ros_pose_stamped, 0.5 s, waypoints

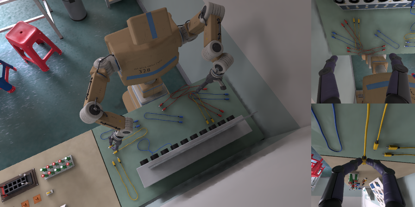R 384 -452 872, 4 -50 -86, 100 8 0, 6, tips 0 -9 145, 0 14 145. L 394 193 1197, 0 0 -100, 0 -100 0, 126, tips 0 75 146, 0 -74 147. Base. Camera 663 -278 2144, -31 16 -94, 45 89 1
right_pose: {position: {x: 0.3840, y: -0.4519, z: 0.8719}, orientation: {x: 0.653, y: 0.711, z: -0.177, w: 0.191}}
right_gripper: {position: 0.0059}
right_thumb: {thumb_x: 0.0000, thumb_y: -0.0089, thumb_z: 0.1447}
right_index: {index_x: 0.0000, index_y: 0.0136, index_z: 0.1450}
left_pose: {position: {x: 0.3940, y: 0.1929, z: 1.1970}, orientation: {x: -1.000, y: 0.000, z: 0.001, w: 0.000}}
left_gripper: {position: 0.1261}
left_thumb: {thumb_x: 0.0000, thumb_y: 0.0746, thumb_z: 0.1460}
left_index: {index_x: 0.0000, index_y: -0.0741, index_z: 0.1465}
base: {forward: 0.0000, left: 0.0000, turn_left: 0.000}

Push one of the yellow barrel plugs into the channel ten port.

right_pose: {position: {x: 0.4019, y: -0.4385, z: 0.9319}, orientation: {x: 0.580, y: 0.773, z: -0.154, w: 0.207}}
right_gripper: {position: 0.0000}
right_thumb: {thumb_x: 0.0000, thumb_y: 0.0069, thumb_z: 0.1368}
right_index: {index_x: 0.0000, index_y: -0.0100, index_z: 0.1324}
left_pose: {position: {x: 0.3939, y: 0.1933, z: 1.1968}, orientation: {x: -1.000, y: 0.000, z: 0.001, w: 0.000}}
base: {forward: 0.0002, left: -0.0003, turn_left: 0.000}
